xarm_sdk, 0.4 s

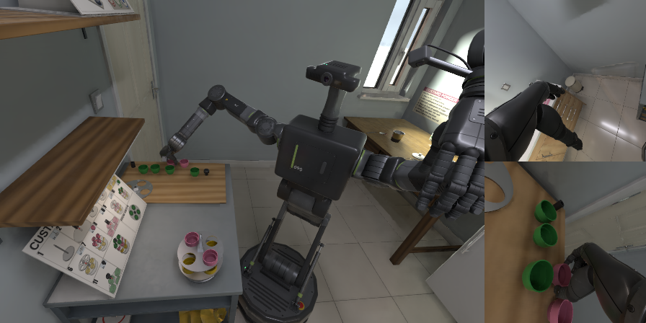R 146 -731 41, -34 -6 -94, 18 -98 0, 30, tips 15 15 124, 15 76 125, 6 43 74, -10 40 66, -22 39 59. L 419 244 580, 0 0 -100, -100 0 0, 96, tips 15 12 123, 21 -106 124, 4 -106 125, -13 -107 122, -28 -104 102. Base. Camera 823 132 783, -72 -42 -56, -55 83 9
right.set_servo_cartesian([146.3, -731.4, 41.1, 179.9, 20.5, 10.1])
right.set_gripper_position(263)
right.move_thumb(14.6, 14.9, 124.4)
right.move_index(14.7, 76.0, 125.5)
right.move_middle(6.4, 43.3, 74.2)
right.move_ring(-10.0, 39.9, 65.8)
right.move_little(-21.5, 38.8, 59.3)
left.set_servo_cartesian([418.9, 243.7, 580.1, -179.8, 0.2, -90.1])
left.set_gripper_position(850)
left.move_thumb(15.0, 12.0, 123.1)
left.move_index(21.1, -105.7, 124.2)
left.move_middle(4.0, -106.2, 125.3)
left.move_ring(-12.5, -106.9, 121.5)
left.move_little(-28.1, -104.4, 102.2)
base.move(0.0, 0.0, 0.0)

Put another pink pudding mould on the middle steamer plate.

right.set_servo_cartesian([145.3, -733.7, 59.0, 179.9, 20.5, 10.1])
right.set_gripper_position(120)
right.move_thumb(15.6, 25.2, 122.9)
right.move_index(15.6, 65.6, 123.6)
right.move_middle(6.4, 43.3, 71.7)
right.move_ring(-9.9, 39.9, 62.8)
right.move_little(-20.5, 38.8, 56.4)
left.set_servo_cartesian([418.9, 243.5, 580.1, -179.8, 0.2, -90.1])
base.move(0.2, 0.1, 0.0)
